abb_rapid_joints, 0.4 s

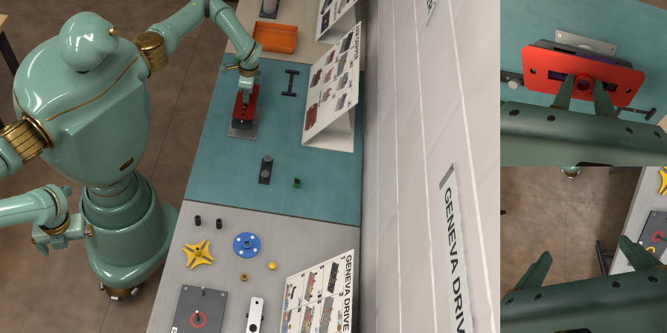R joints 140 73 -112 121 -114 125 -135, 370 -344 278, 0 0 -100, 65 76 0, 110. L joints 105 102 -97 128 126 -112 93, 300 454 147, 0 0 -100, -50 86 0, 32. Torso joints 326. Base. Camera 1026 -502 1407, -34 47 -82, 78 63 4
T_ROB_R: MoveAbsJ [140.0,73.3,-111.9,121.4,-114.0,125.0,-135.5], vmax, fine, tool0;
T_ROB_R: g_MoveTo 110.0;
T_ROB_L: MoveAbsJ [105.3,102.5,-96.8,128.3,125.8,-112.2,92.8], vmax, fine, tool0;
T_ROB_L: g_MoveTo 31.7;
Set_torso [325.9];
Set_base [0.0,0.0,0.0];

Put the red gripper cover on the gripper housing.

T_ROB_L: MoveAbsJ [104.9,102.3,-97.5,128.8,124.8,-110.8,92.7], vmax, fine, tool0;
T_ROB_L: g_MoveTo 0.0;
Set_base [0.0,-0.1,0.0];
